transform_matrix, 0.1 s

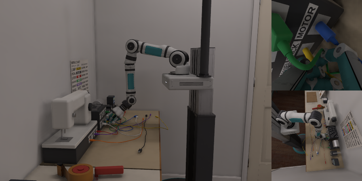R 577 -126 33, 72 11 -68, -64 49 -59, 22, tips 0 25 113, 6 -1 131, -15 -18 80, -4 7 134, -27 -9 147. Base. Camera 384 1657 561, -1 -99 -15, -100 1 0
matrix: -0.270 -0.639 0.720 0.577 -0.864 0.492 0.112 -0.126 -0.426 -0.592 -0.685 0.033; gripper: 0.022; thumb: 0.000 0.025 0.113; index: 0.006 -0.001 0.131; middle: -0.015 -0.018 0.080; ring: -0.004 0.007 0.134; little: -0.027 -0.009 0.147
base: 0.000 0.000 0.000

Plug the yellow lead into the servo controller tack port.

matrix: -0.272 -0.638 0.720 0.574 -0.861 0.495 0.114 -0.126 -0.429 -0.589 -0.684 0.033; thumb: 0.000 0.028 0.107; index: 0.003 0.002 0.129; middle: -0.014 -0.018 0.084; ring: -0.003 0.006 0.132
